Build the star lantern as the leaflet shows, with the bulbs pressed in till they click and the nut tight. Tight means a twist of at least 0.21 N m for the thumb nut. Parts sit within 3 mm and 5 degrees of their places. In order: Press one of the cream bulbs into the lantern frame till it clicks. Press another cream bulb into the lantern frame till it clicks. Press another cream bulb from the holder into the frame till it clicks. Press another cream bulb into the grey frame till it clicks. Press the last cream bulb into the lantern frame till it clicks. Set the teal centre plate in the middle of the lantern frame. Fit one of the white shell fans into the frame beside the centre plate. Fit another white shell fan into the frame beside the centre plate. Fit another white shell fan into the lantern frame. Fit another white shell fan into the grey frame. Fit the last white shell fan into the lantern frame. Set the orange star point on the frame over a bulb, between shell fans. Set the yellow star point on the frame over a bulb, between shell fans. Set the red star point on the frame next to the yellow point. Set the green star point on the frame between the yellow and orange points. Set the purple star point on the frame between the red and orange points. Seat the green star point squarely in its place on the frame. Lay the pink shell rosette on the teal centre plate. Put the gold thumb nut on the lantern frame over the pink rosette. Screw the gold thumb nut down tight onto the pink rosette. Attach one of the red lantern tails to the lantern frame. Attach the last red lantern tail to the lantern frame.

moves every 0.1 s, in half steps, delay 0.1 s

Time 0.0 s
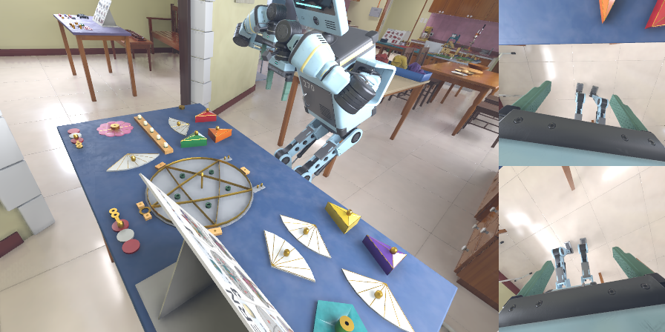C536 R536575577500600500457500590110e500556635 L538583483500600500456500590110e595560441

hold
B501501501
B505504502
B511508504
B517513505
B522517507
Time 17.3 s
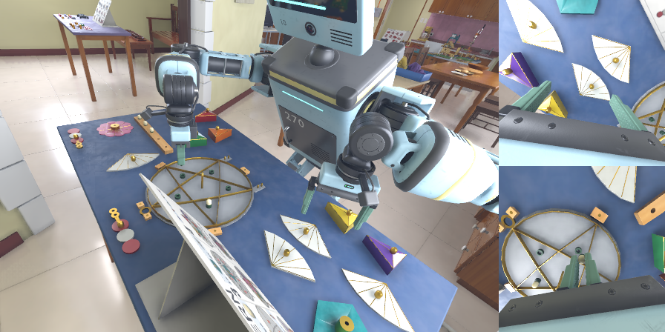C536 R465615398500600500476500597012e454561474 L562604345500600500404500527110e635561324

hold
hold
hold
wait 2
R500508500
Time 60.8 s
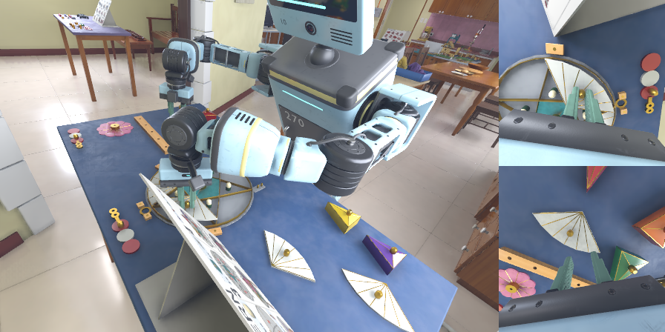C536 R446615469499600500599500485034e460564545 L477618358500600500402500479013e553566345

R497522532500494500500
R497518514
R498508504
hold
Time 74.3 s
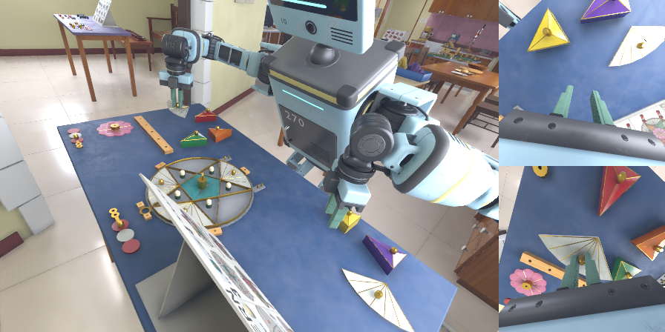C536 R444606478500600500599500490013e465562551 L562605345500600500490500400034e635564324

L498500500 B498499500
B488494500
B474486500
B462480500
B456477500
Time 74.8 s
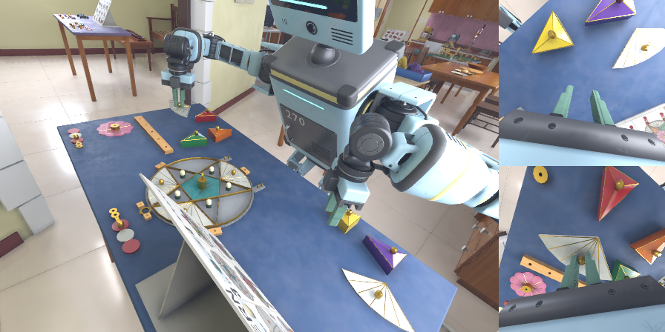C536 R446607482500600501599500490013e467562557 L564605350501600501490501400034e637564330

B458478501
B467483501
B481491500
hold
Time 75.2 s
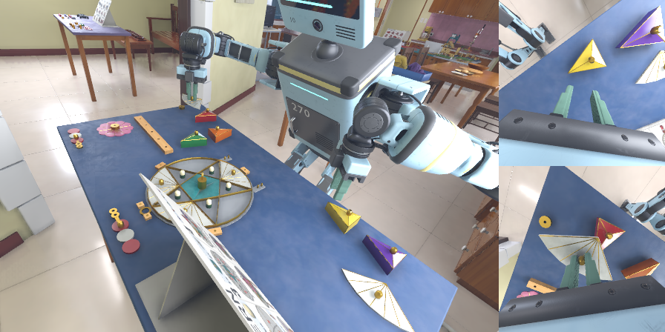C536 R455606502500600499599500490013e475562575 L573604370500600500490500400034e645564348

hold
hold
hold
hold
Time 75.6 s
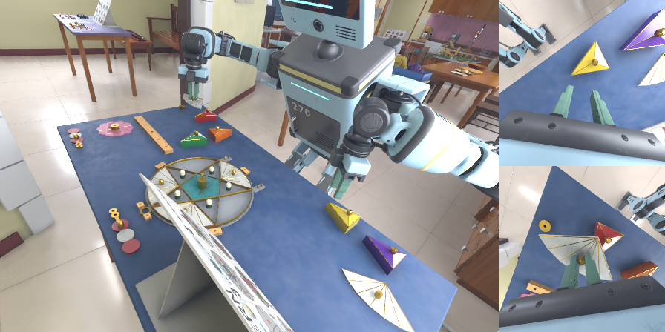C536 R455606502500600500599500490013e476562576 L573605370500600500490500400034e646564349

hold
hold
R501488488500504500500 L503488486
R505480470500510500500 L509478469
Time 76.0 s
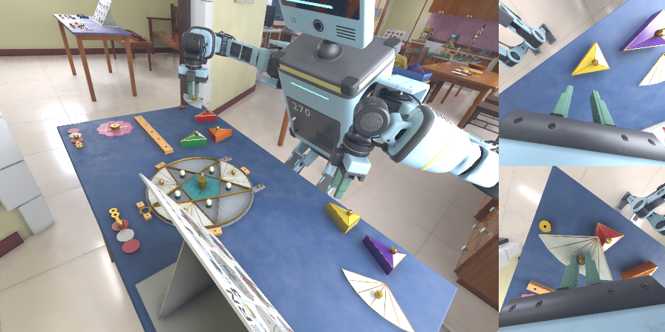C536 R455606503500600500599500490013e476562576 L573605371500600500490500400034e646564349

R512484443500520500500 L516486439
R516494417500532500500 L521498410
R518500401500542500500 L525500392
R516502395500550500500 L527498386
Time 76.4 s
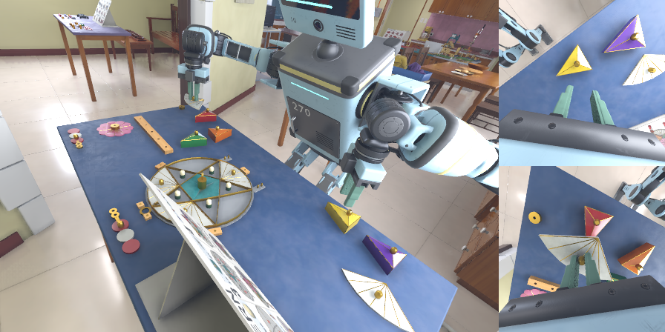C536 R458603491500600500597500474013e469561566 L576602358500600500490500400034e651564351

R516500395500558500500e466486400 L527498386
R518500397500562500500e476484401 L527502388e506498503
R518498399500564502500e481488402 L525512388e498496498
R518500401500564502500e489488404 L520528393
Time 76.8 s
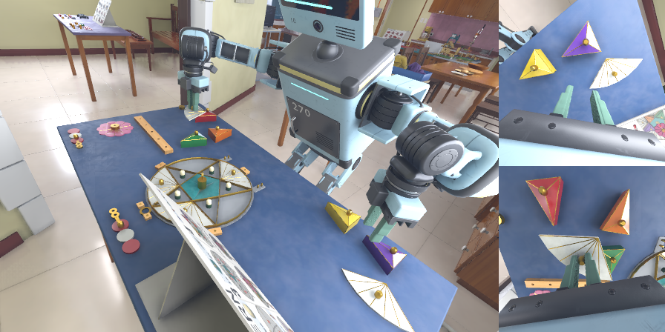C536 R461603468500600500577500436013e461559544 L582601333500600501490501400034e655564353

R518502401498566500500 L516552417498502500500
R516500399498566500500 L511570447
R518504401500564500500 L509568475
R518502399500564502500 L505550490
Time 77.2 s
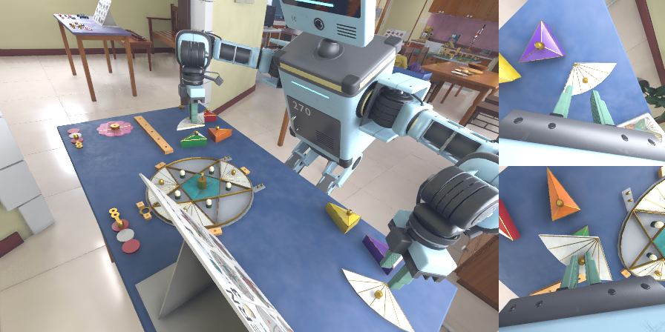C536 R465604445500600500537500407013e460557522 L586612315500600501489501401034e653565352

R520512401500560502500 L502530496
R519524405498556500500 L500512500
R514542421498546500500
R510556441498538502500 L498500502
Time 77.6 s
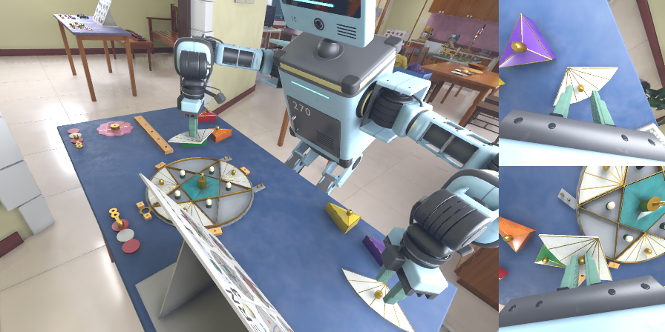C536 R470606423500600501492501400013e465557500 L587619313500600500489500401034e653567352

R508554463500528502500
R504546478500518500500 L500500500
R501530490498510500500
R500518496
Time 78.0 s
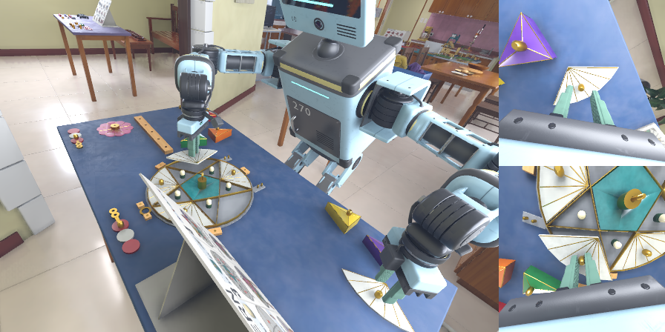C536 R471618414500600501470501405013e468563491 L587619313500600500489500401034e653567352

R500506500500502500500
hold
hold
hold
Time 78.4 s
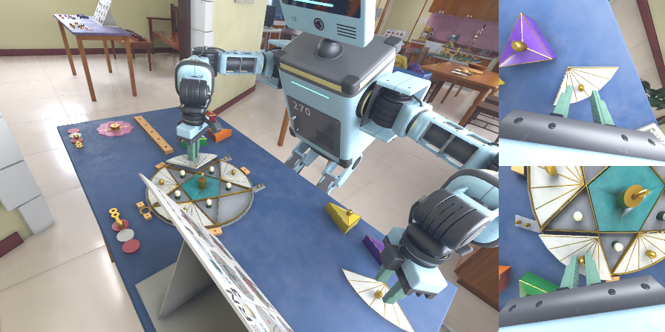C536 R471620413500600500467500405013e468564490 L587619313500600500489500401034e653567352

hold
R502506498e500496498 L500510502
R502512498 L502518504
R502512496 L502524504
R502510498500502500500 L500524502500500502500
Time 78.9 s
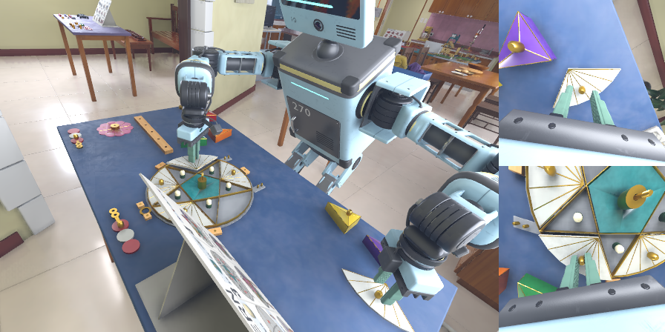C536 R472622413500600500468500405013e468564490 L587622314500600500490500401034e654567352

R500508498 L498520500
R500506500 L498512498
R500508500
R500508500
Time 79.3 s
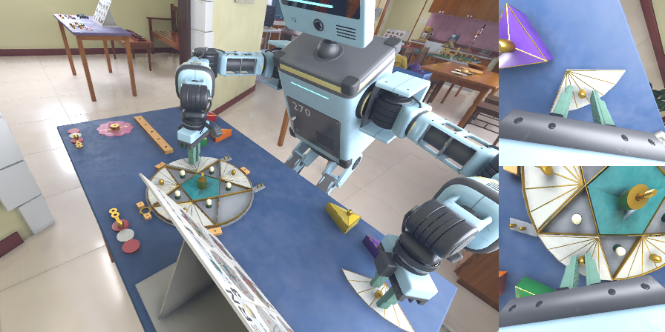C536 R472624413500600500467500406013e469565490 L587626314500600500490500401034e654568352

R500508500
R502508500
hold
hold
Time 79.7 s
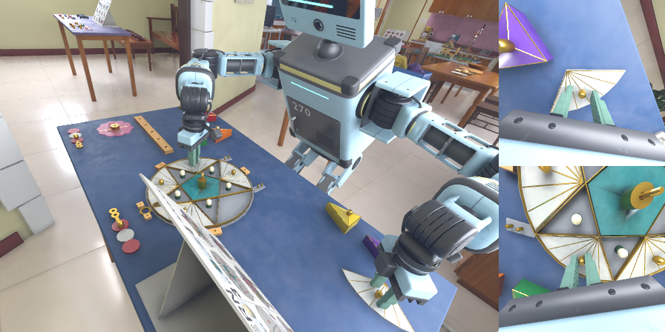C536 R472625413500600500467500406013e469566490 L587626314500600500490500401034e654568352

R500502500500500500521 L500500500500500500466
hold
hold
hold
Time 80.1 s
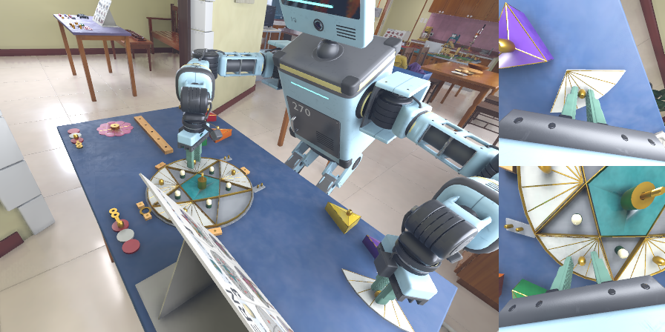C536 R472625413500600500467500406034e469566490 L587626314500600500490500401013e654568352

hold
hold
R500490500 L500490502
R500474500 L496472504
R501450506 L479458514500492500500
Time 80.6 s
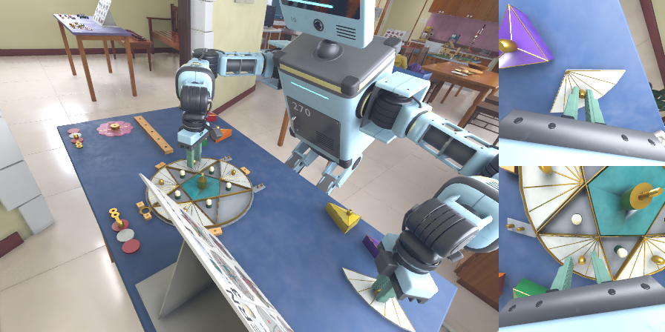C536 R472624413500600500467500406034e469566490 L587624314500600500490500401013e654568352

R504428520 L453456534502478500500
R512428545500496500500 L429466549502464498500
R521446576500494500500 L416480560500454498500
R526470599500492500500 L411494564500446500500
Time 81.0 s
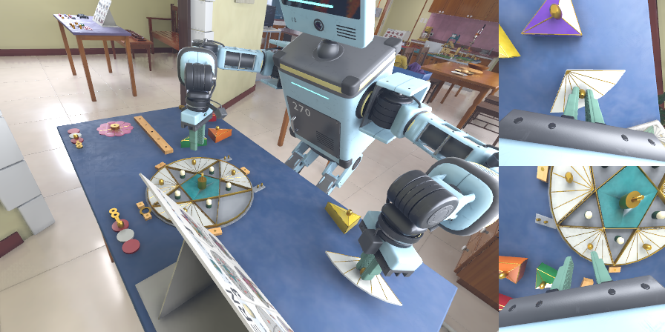C536 R474610420499600500469500405034e467559495 L575616322500600501510501401013e648567350

R527488609500490498500 L411500564500440500500
R529496613502490498500e480494601 L413502564500434500500e431502487
R533502616502490500500 L416502562500432500500e429500491
R534506608502490500500 L418500560500430500500e426502495
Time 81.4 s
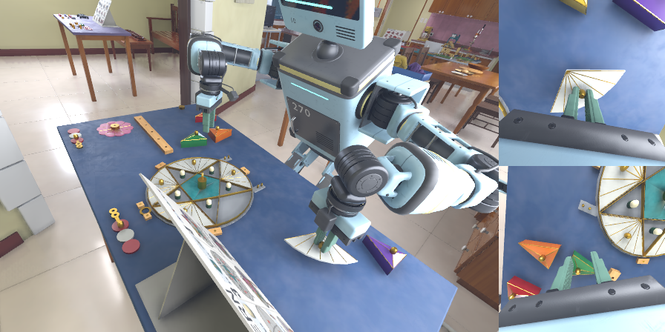C536 R480607444499600500475499403034e461557516 L556616336500600500554500416013e633569347

R529504593502492498500 L418498560500430500500
R519512570502494498500 L418498560500430500500
R512520543 L413496564500430502500
R506522523 L411496564500434500500
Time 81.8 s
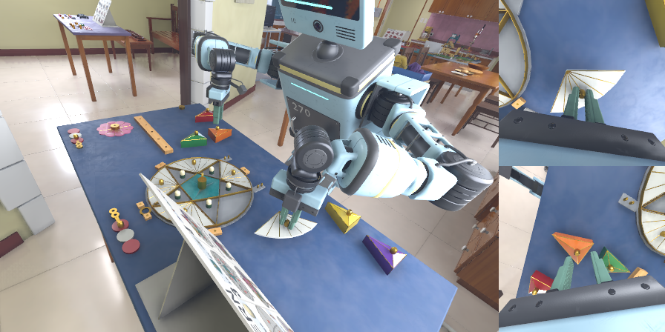C536 R486609462499600500481500402034e460557534 L537615350500600500590500455013e616569347

R501514508 L412496562500436500500
L414498560500442500500
L420500554500452500500
L435506546500464502500
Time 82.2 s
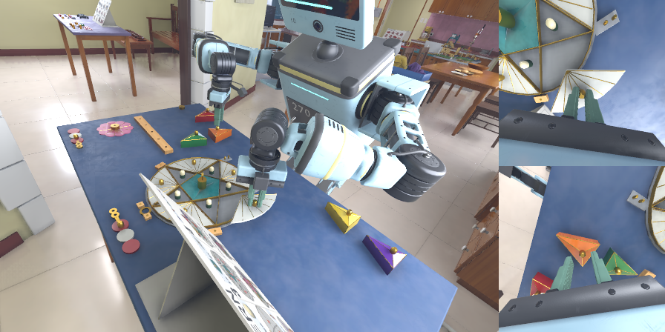C536 R486611464499600500481500402034e460559536 L518615364501600501600499500013e595570351

L450516535500474502500
L468520523500482500500
L485520511500490500500
L496514504
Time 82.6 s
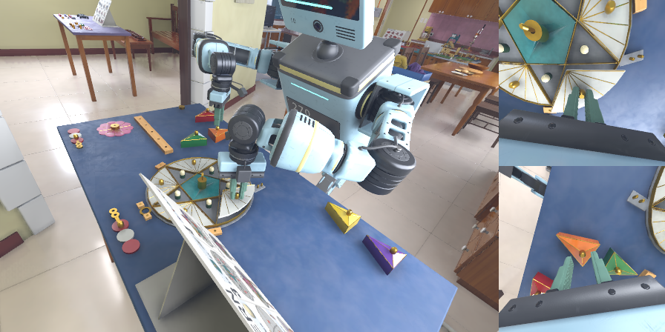C536 R486611464500600500481500402034e460559536 L508618371500600500598500518013e584572356

hold
L500500500500500500500
hold
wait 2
R498510502 L500506500500498500500
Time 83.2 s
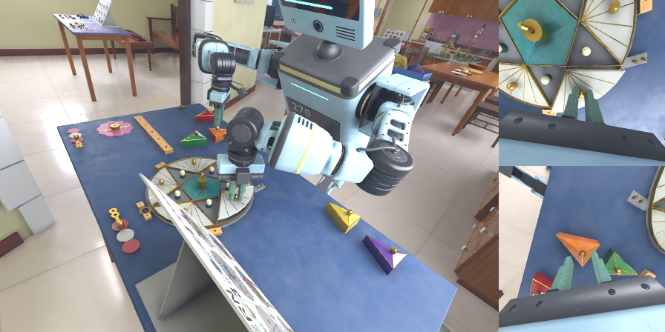C536 R486611464500600500481500402034e460559536 L508620371500600500598500519013e583572357

R498518502498498498500 L498512500500496500500
R498524500 L498514500500496500500
R496526500500500500500 L498510500
R498520500 L498508498
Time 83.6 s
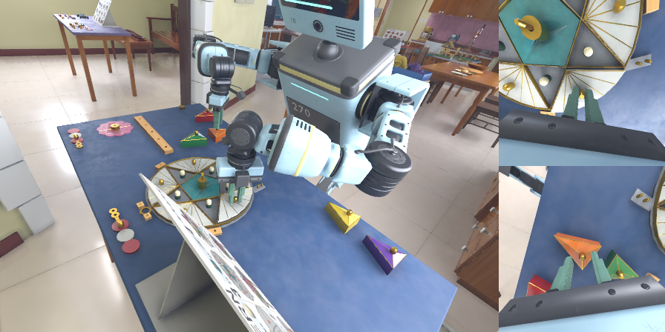C536 R486615464500600500481500402034e460561537 L507622371500600500598500521013e583573357

R500512500 L500506498
L500506500e502496500
L500510500
L500512500
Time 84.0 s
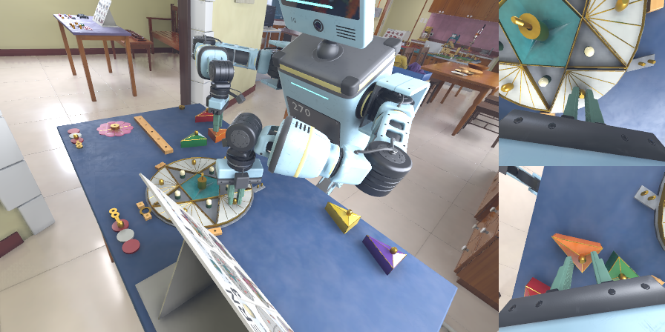C536 R486618464500600500481500402034e460562537 L507623371500600500598500521013e583574357

L502510500
L500504498
hold
R500500500
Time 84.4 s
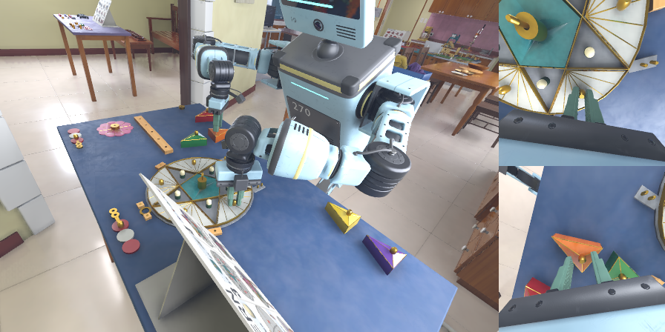C536 R486618464500600500481500402034e460562537 L507625371500600501598500521013e583574357

hold
R500500500500500500466 L500502498498498500521
hold
hold
L500500502
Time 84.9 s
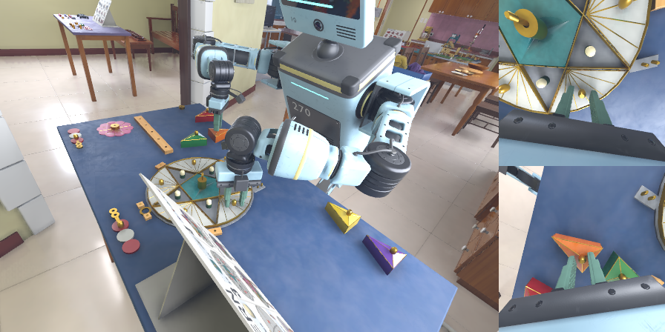C536 R486618464500600500481500402015e460562537 L507625370500600500598500522034e583574357

R500498500 L500496502
R500482498 L500482500
R499464492500498500500 L502462498
R500454464500492500500 L516438498500502500500
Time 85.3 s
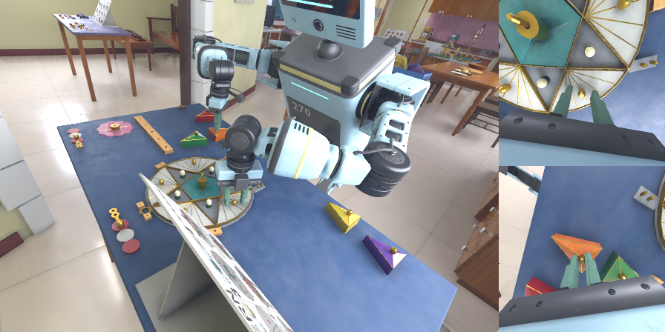C536 R486616464500600500481500402012e460562537 L507623371500600500598500522034e583573357

R500452434500482500500 L534422497500506500500
R501468412500470500500 L565436494500512500500
R502486398500462500500 L591462491500518500500
R505498392500458502500e514492395 L605482490502522500500
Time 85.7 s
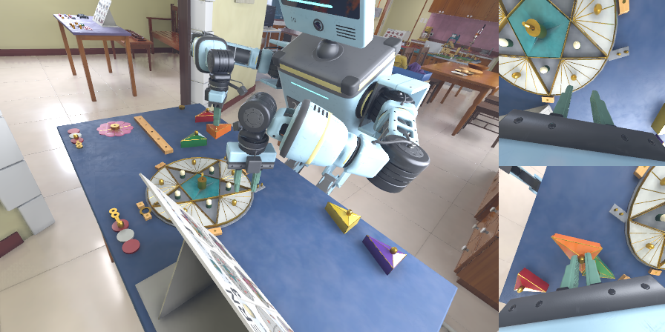C536 R485607451501600500495500400012e460558524 L515609370500600500598500517034e590567353

R505502390498454502500 L613494491502524498500
R502502394498454502500 L613500493500528498500
R502502398500456500500 L615504495500530498500
R503502404500462500500 L615502495502528498500
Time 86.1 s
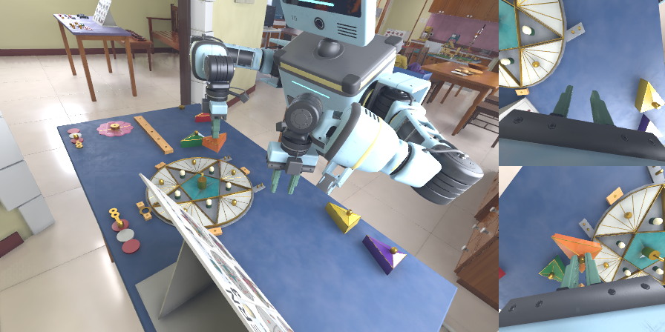C536 R486607427500600500528500404012e464557501 L539607368500600500600500499034e612567347

R504506416498470502500 L615502495502528500500
R502514436498480502500 L617502495500528500500
R500520458498486502500 L615502495500526498500
R498518478 L605504496500520498500
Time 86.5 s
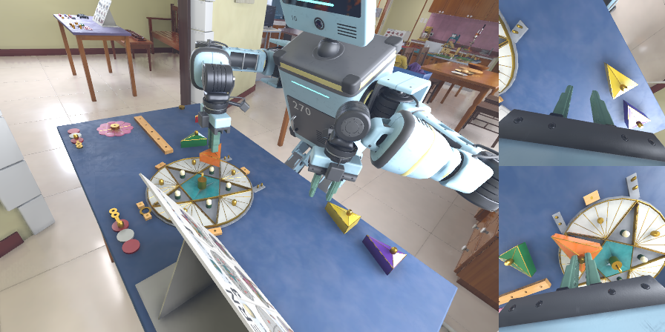C536 R487608409500600501550501413012e472558484 L565607367499600500597501477034e639567348

R499512492500498500500 L589506495500516498500
R500506498500498500500 L563514496502510498500
L536522498502506500500
L516518498
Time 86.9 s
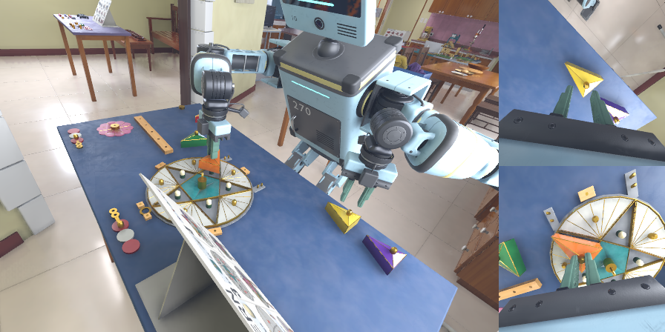C536 R487611406500600500553500415012e474559481 L585609366500600500594500466034e660565355

hold
L500502500
hold
hold
hold
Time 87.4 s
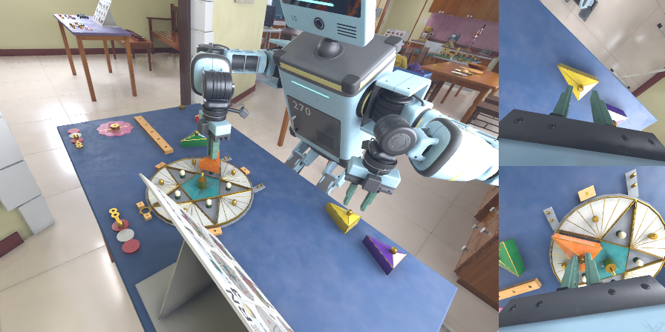C536 R487611406500600500554500416012e474559481 L587611366500600500593501464034e663564357

R500510498500498498500 L496508498498500498500
R500518496 L494518495
R499518494500498498500 L494526497
R500512496500498498500 L498528498
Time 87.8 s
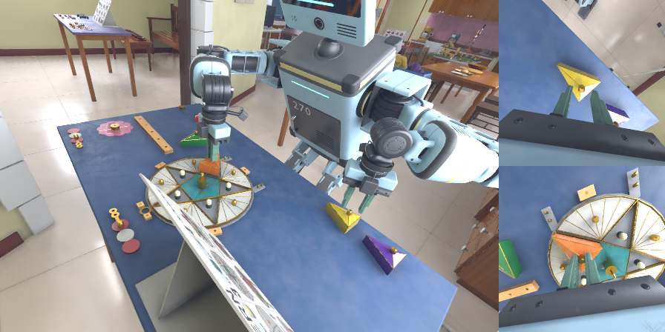C536 R487613405501600500554500416012e474561481 L586614365501600500593499464034e662565356

R502510498 L500520500
R502508500 L500510500
R500508500 L500504502
R500508500
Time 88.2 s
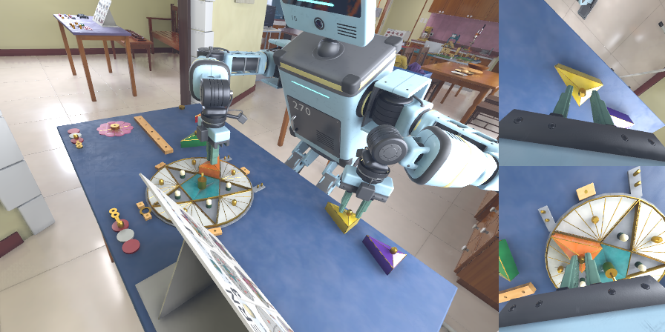C536 R487615405501600501555500417012e474562481 L586617365501600500593499464034e662566356

R500508500 L500500500
R500506500
hold
hold
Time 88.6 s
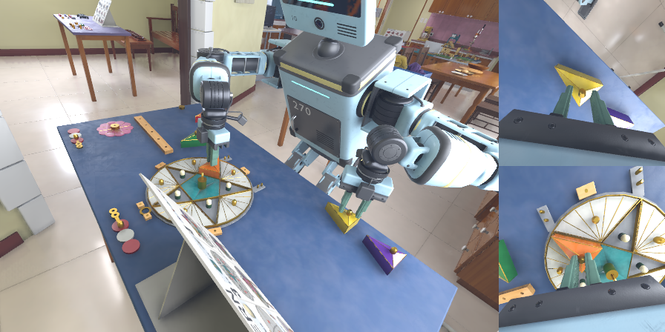C536 R487617405501600500555500416012e474563481 L586617365501600500593499464034e662566356

R500504500
hold
L498500498
hold
hold
hold
R500500500
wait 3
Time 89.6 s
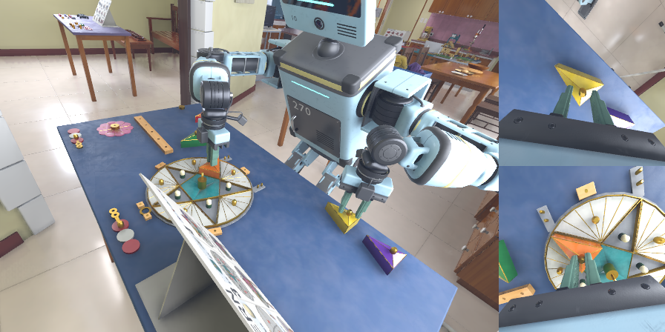C536 R487617405501600500555500416012e474563481 L586618365501600500593499464034e662566356

R500500500500500500521 L500500500500500500466
hold
hold
hold
hold
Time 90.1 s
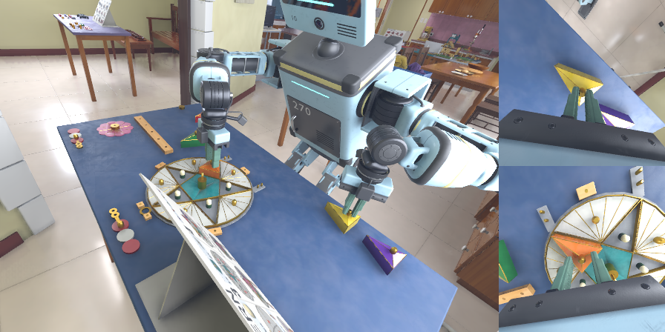C536 R487617405501600500555500416033e474563481 L586618365501600500593499464013e662566356

hold
R500494500 L500494500
R500480498 L496476500
R499464510 L482460500500510500500
R494456542 L454452500500530500500
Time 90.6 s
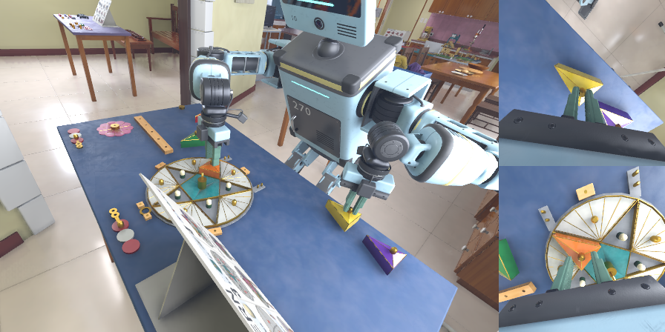C536 R487614405501600500555500417033e474562481 L585614365500600500593499463012e661566356

R487460573 L430458501500550500500
R482480597500502500500 L415474504500568498500
R481496611 L411490503500578500500
R479500616502502498500 L417500504500580500500e411506483
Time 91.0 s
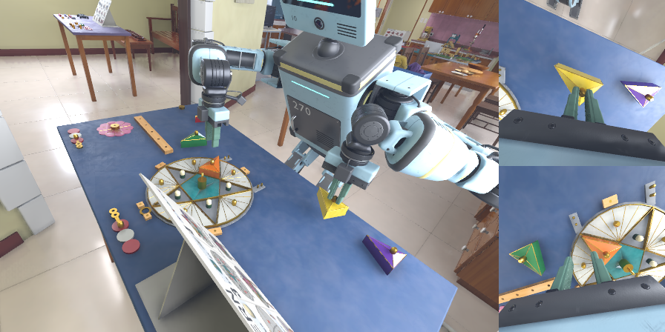C536 R485607422501600500554500416033e467558494 L569607365501600500569499428012e645567349

R480500619502504498500 L425500503500580500500e423502488
R482500619500504500500 L430498501500580502500e430504493
R482500619 L433500504500580500500e432506497
R482496619502502500500 L434498502500582502500e434502502
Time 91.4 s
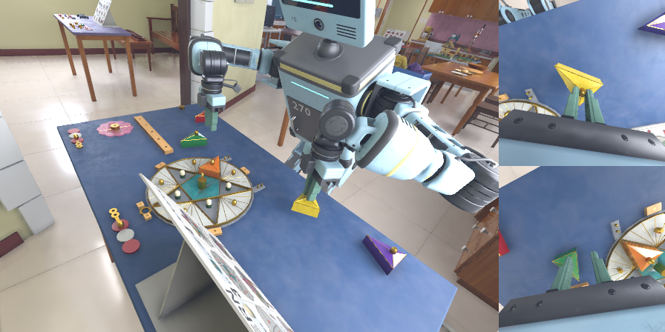C536 R480607448501600500552499415033e460559519 L552606365501600500514500401012e626569347

R482500619502504500500 L436502502500582500500e437502504
R482502619 L436502502500582500500e439500506
R480502621502504500500 L438500502500580500500
R480502621 L438500502502582502500
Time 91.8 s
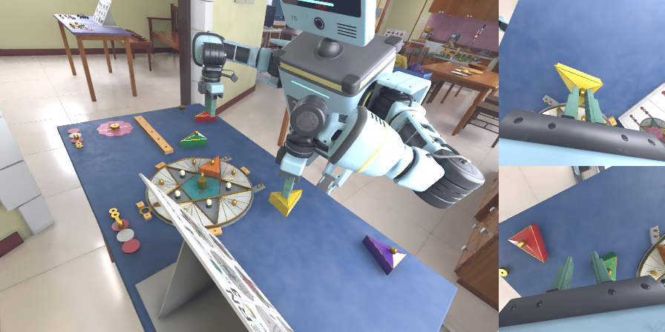C536 R476607474500600500550500414033e462560547 L538607366501600500453500412012e612569347

R483502615500502500500 L438500502502582502500
R484504603500502500500 L435500504500582500500
R486508583 L433498504498582500500
R489518551 L430498501500580502500
